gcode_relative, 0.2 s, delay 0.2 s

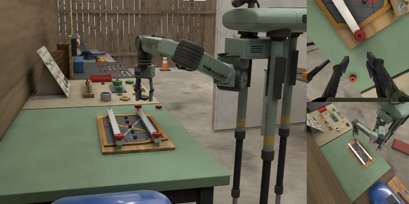R 591 -135 83, 0 0 -100, 83 -55 0, 48. Base. Camera 864 1446 428, -19 -96 -22, -98 19 0

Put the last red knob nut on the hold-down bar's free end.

G91 G1 X-11.2 Y-13.2 Z-0.2 A-0.2 B0.1 C20.2 S48.3
